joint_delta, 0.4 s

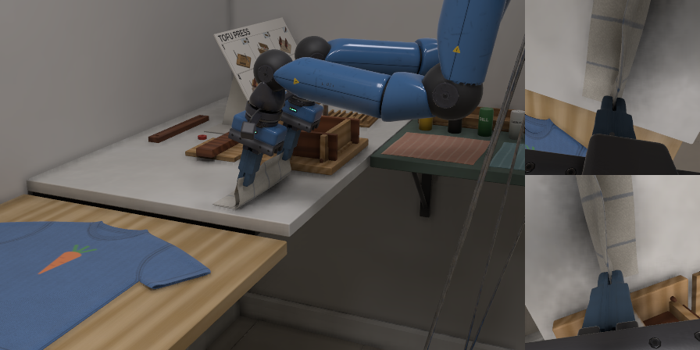R joints -35 15 81 -10 -82 126, 511 44 62, 29 0 -96, 96 0 29, 2. L joints 1 2 97 0 -82 -91, 512 220 59, 28 0 -96, -96 0 -28, 2. Torso joints 789. Base. Camera -119 1388 506, 43 -85 -32, -89 -45 -1

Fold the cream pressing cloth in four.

R448420525435598576498 L500405523501645499498 B500500500
